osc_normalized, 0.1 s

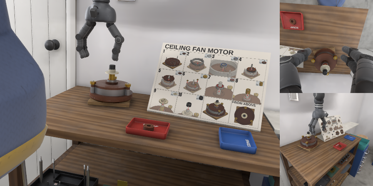R 704 -16 223, 0 0 -100, -5 100 0, 95, tips 0 -60 176, 15 58 178, -15 58 178. Base. Camera -189 -428 350, 93 26 -26, 29 -96 7

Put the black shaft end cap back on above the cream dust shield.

done
